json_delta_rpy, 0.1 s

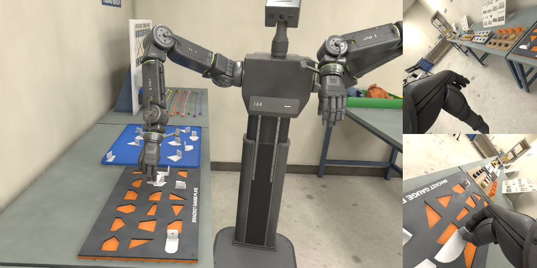R 496 -385 81, -7 -10 -99, 98 17 -9, 0, tips 12 33 104, 19 45 105, 4 43 106, -8 35 47, -19 35 43. L 460 116 324, 0 0 -100, -100 0 0, 81, tips 13 10 103, 18 -89 104, 3 -90 105, -11 -90 102, -24 -88 86. Base. Camera 1340 -87 571, -92 -15 -35, -18 98 4

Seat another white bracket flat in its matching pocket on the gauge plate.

{"right": {"position": {"x": 1.9, "y": 1.0, "z": -8.6}}}
